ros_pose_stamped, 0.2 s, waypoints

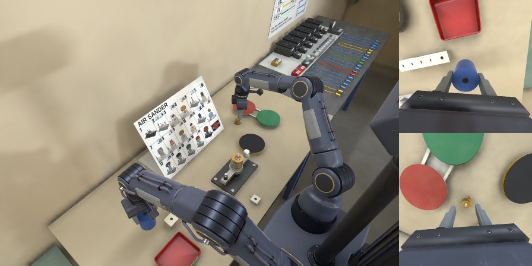R 579 -404 62, 0 0 -100, -65 76 0, 46. L 507 300 124, 0 0 -100, 29 96 0, 58. Base. Camera 89 508 969, 44 -54 -72, -77 -63 -1
right_pose: {position: {x: 0.5790, y: -0.4038, z: 0.0622}, orientation: {x: 0.345, y: -0.939, z: 0.001, w: 0.001}}
right_gripper: {position: 0.0462}
left_pose: {position: {x: 0.5070, y: 0.2999, z: 0.1243}, orientation: {x: 0.149, y: 0.989, z: 0.001, w: 0.002}}
left_gripper: {position: 0.0582}
base: {forward: 0.0000, left: 0.0000, turn_left: 0.000}

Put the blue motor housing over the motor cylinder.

right_pose: {position: {x: 0.5791, y: -0.4037, z: 0.0622}, orientation: {x: 0.348, y: -0.937, z: 0.001, w: 0.002}}
left_pose: {position: {x: 0.4829, y: 0.2001, z: 0.1512}, orientation: {x: 0.150, y: 0.989, z: 0.000, w: 0.002}}
left_gripper: {position: 0.0461}
base: {forward: 0.0002, left: 0.0004, turn_left: 0.000}
